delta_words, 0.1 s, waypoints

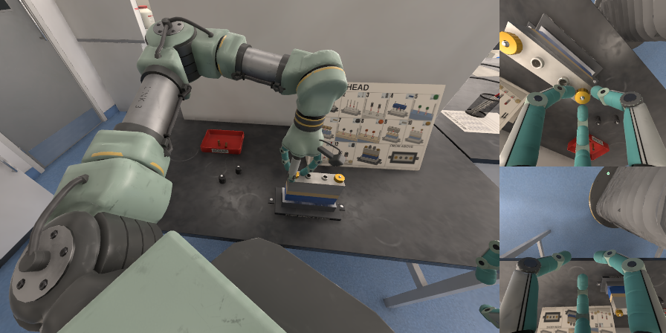R 343 301 38, 0 100 0, -80 0 60, 41, tips 0 -29 146, 24 14 146, -24 14 146. L 121 362 330, 0 100 0, -44 0 -90, 30, tips 0 23 147, 20 -11 146, -20 -11 147. Base. Head 37 46. Camera 1333, 0 72 69, 100 0 0

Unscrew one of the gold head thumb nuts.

R left 1 tipaway 0 open 1t500500500i500500500m500500500 L down 4 cw 21 open 1t500500500i500500500m501501500 B501500500 E495499
